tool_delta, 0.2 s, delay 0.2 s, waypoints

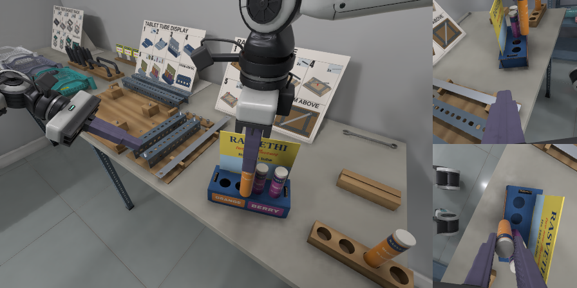R 67 281 268, 2 100 4, 28 -5 96, 27. L -205 334 374, 82 57 -1, -8 10 -99, 0. Base. Camera 473, 0 67 74, 100 0 0

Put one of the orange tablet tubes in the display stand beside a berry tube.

R513518514489500499474 L500500500500500500500 B500500500
